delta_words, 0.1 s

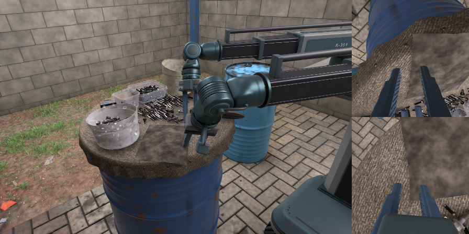R 34 393 676, -6 86 -50, -92 15 36, 27. L 30 394 519, -18 87 47, -98 -18 -3, 29. Camera 439, -2 50 87, 100 5 0

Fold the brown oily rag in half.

R right 5 down 11 near 3 tipaway 6 ccw 12 tipleft 6 L left 7 down 10 away 2 tipnear 6 cw 5 tipleft 1
